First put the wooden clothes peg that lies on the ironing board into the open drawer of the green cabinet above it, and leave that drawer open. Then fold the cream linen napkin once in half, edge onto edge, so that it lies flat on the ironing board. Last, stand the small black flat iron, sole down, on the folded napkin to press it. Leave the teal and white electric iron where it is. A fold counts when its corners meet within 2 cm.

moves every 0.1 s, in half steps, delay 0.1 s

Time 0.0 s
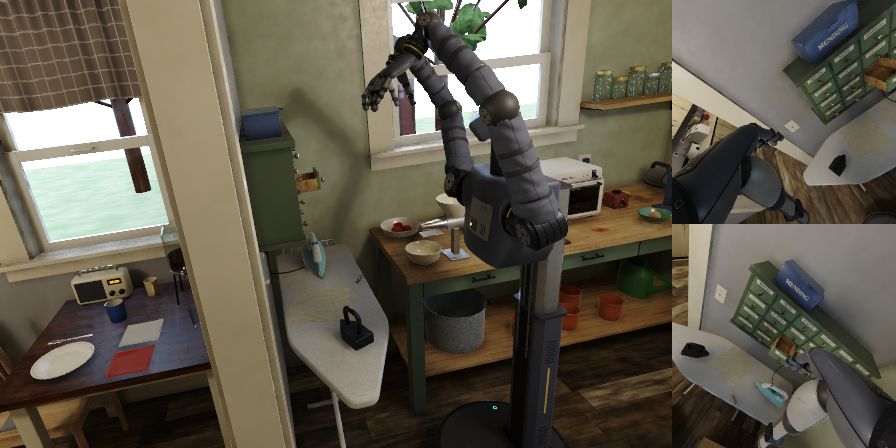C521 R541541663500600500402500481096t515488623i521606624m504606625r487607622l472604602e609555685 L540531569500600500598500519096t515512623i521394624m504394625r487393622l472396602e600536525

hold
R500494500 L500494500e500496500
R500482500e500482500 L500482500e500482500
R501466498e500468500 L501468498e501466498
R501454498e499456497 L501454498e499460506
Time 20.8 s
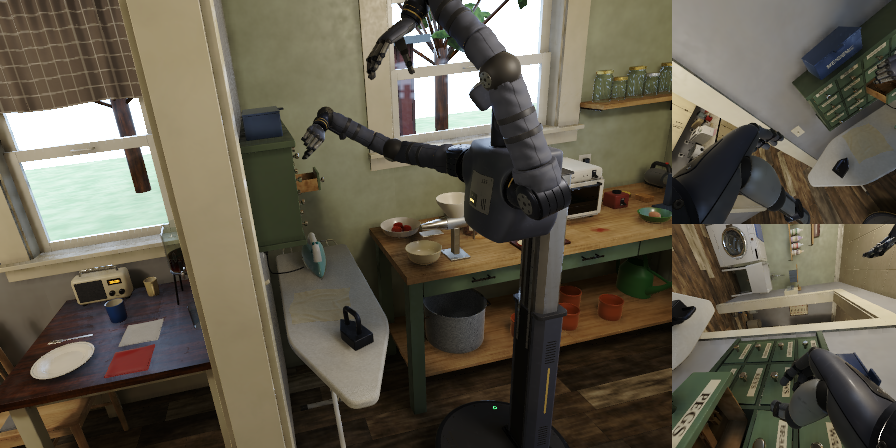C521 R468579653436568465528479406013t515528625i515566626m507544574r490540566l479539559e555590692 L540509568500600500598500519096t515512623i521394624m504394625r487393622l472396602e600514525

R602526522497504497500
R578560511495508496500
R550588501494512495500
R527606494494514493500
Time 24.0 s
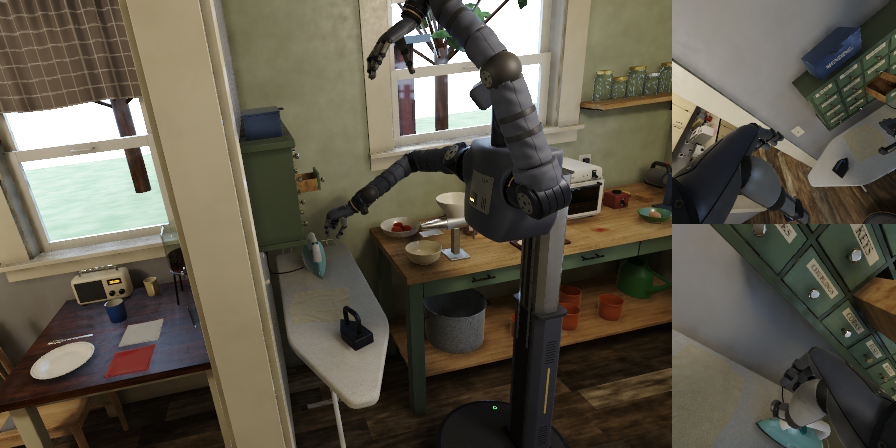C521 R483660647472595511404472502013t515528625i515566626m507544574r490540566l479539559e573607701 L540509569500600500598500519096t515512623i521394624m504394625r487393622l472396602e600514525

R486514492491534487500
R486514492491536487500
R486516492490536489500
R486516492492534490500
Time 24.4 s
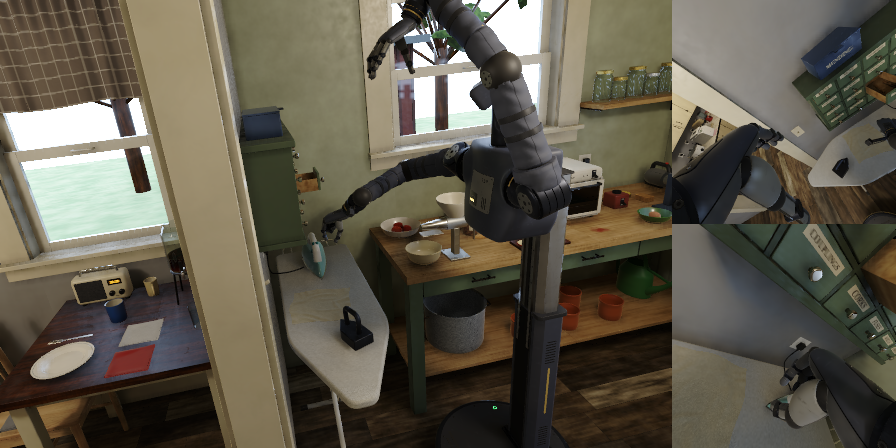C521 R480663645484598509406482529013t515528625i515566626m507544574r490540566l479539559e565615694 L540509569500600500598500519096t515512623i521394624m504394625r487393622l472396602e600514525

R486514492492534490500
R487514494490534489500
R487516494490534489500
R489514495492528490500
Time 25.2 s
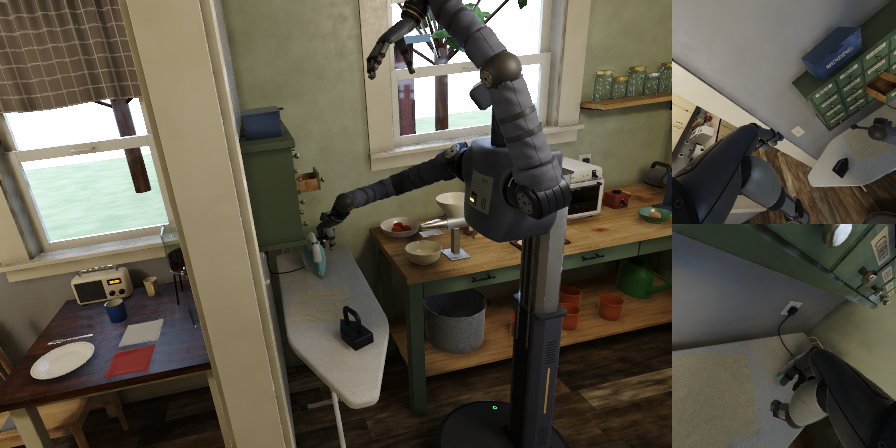C521 R476670642500600500426500567013t515528625i515566626m507544574r490540566l479539559e554625681 L540509568500600500598500519096t515512623i521394624m504394625r487393622l472396602e600514525

R502498501500500500500
R502500501
R500506500e500506500 L500506500e499508502
R501518498e498518499 L500518500e499520502
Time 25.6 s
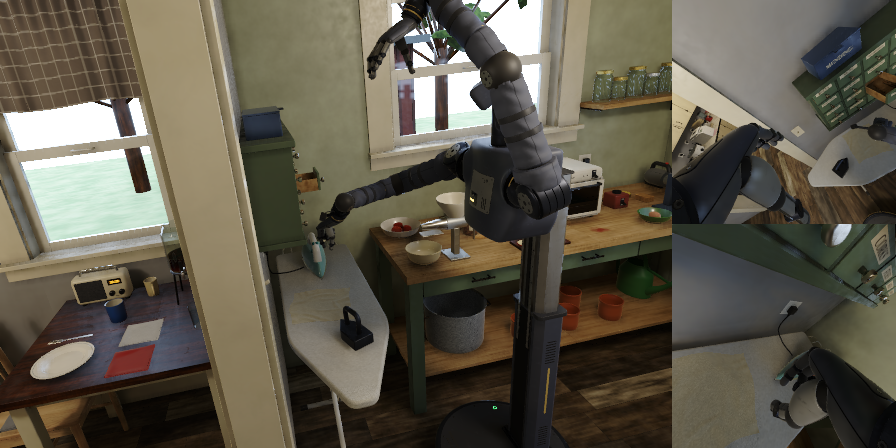C521 R476669642500600500426500567013t515528625i515566626m507544574r490540566l479539559e554624681 L541509569500600500598500519096t515512623i521394624m504394625r487393622l472396602e600514525

R501532498e498532499 L500532500e499532502
R500542500e500540500 L501542498e502538496
R500552500e501546498 L501552498e502540486
R500552500e501546498 L500552500e501540487
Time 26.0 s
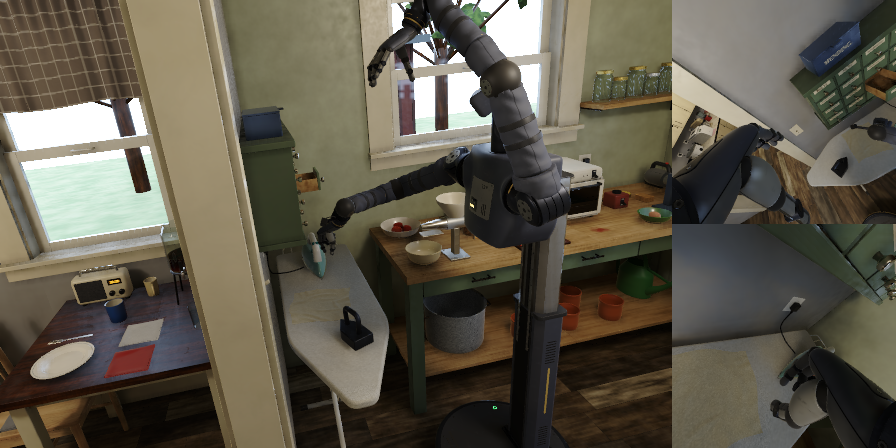C521 R476676642500600500426500567013t515528625i515566626m507544574r490540566l479539559e554631681 L540516569500600500598500519096t515512623i521394624m504394625r487393622l472396602e600520524

R500544500e500542500 L500546500e500540496
R500540500e500540500 L501540498e500540500
R500540500e498540499 L500540500e500542500
R500540500e498542499 L500540500e499542502
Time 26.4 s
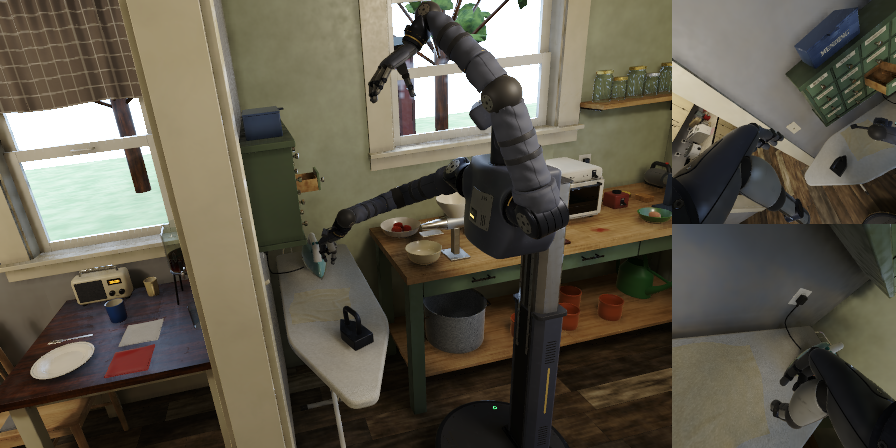C521 R476686642500600500426500567013t515528625i515566626m507544574r490540566l479539559e554640681 L540526568500600500598500519096t515512623i521394624m504394625r487393622l472396602e601529522

R500538500e500542500 L500538500e500542504
R500540500e500542500 L501540498e499542502
R501540498e498542499 L501540498e500542500
R500540500e498540499 L500540500e499542502
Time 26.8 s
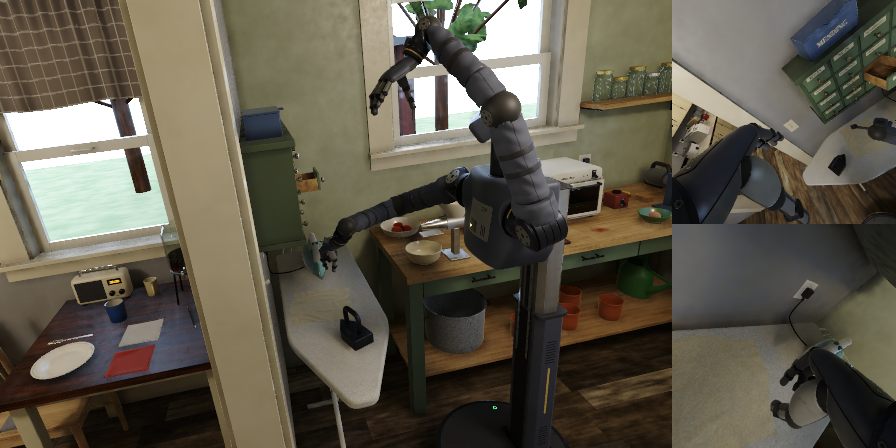C521 R476695642500600500426500567013t515528625i515566626m507544574r490540566l479539559e554649681 L540535569500600500598500519096t515512623i521394624m504394625r487393622l472396602e601538523

R500538500e500540500 L500540500e501540503
R500534500e499538502 L502534501e499542508
R500522500e497530501 L502522501e497538516
R500508500 L500510500e499520513
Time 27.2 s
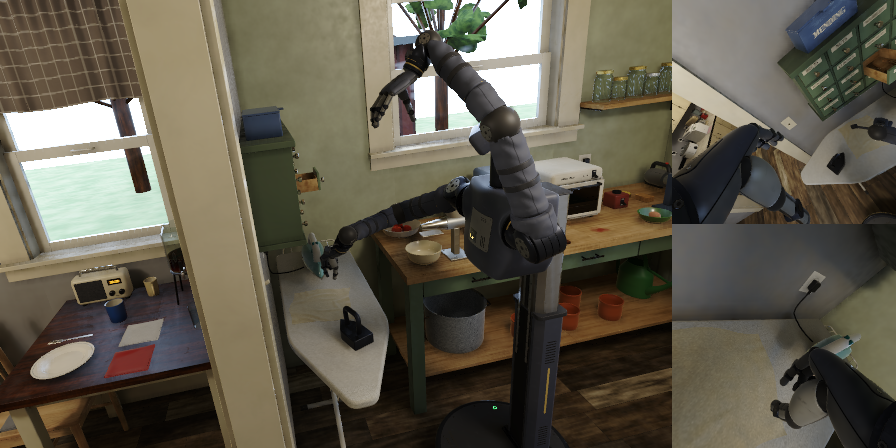C521 R476703642500600500426500567013t515528625i515566626m507544574r490540566l479539559e554658681 L540543568500600500598500520096t515512623i521394624m504394625r487393622l472396602e601547523

hold
hold
hold
hold
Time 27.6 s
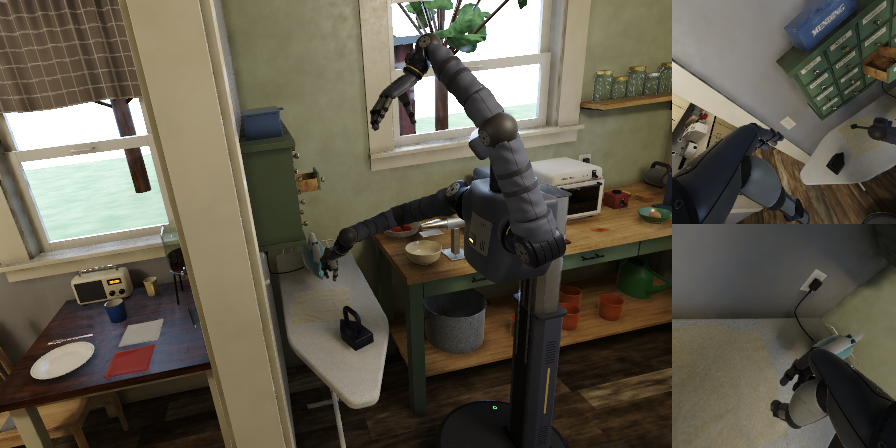C521 R476704642500600500426500567013t515528625i515566626m507544574r490540566l479539559e553659681 L540544569500600500598500520096t515512623i521394624m504394625r487393622l472396602e600549525

R486504502t500496500i500504500
R467508505t500494500i500506500
R445510506 L500500500
R427512506
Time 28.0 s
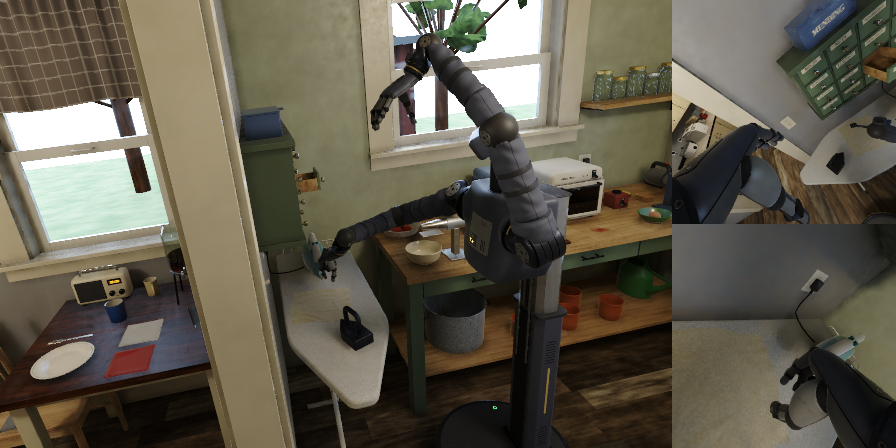C521 R473705643500600500426500567017t515525625i515569626m507544574r490540566l479539559e552660680 L541544569500600500598500519096t515512623i521394624m504394625r487393622l472396602e600549525

R415514508
R413516509
R418518507
R430520505
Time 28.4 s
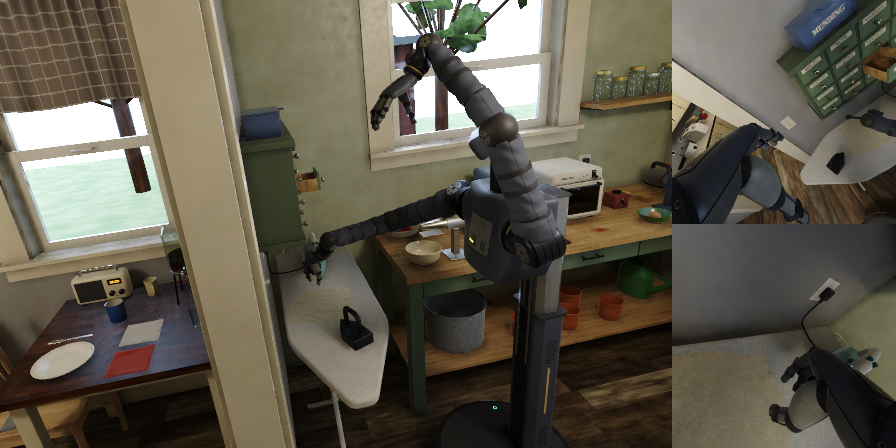C521 R455708645501600499426501567021t515522625i515572626m507544574r490540566l479539559e544661669 L540544568500600500598500520096t515512623i521394624m504394625r487393622l472396602e600549525

R449522501
R470520498
R486512498
hold
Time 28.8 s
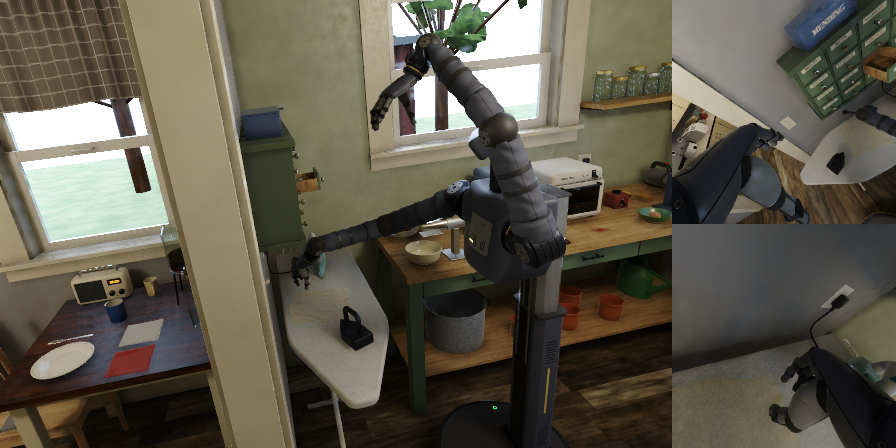C521 R444713645501600499426501567021t515522625i515572626m507544574r490540566l479539559e538661659 L540544568500600500598500519096t515512623i521394624m504394625r487393622l472396602e600549525

hold
hold
hold
hold
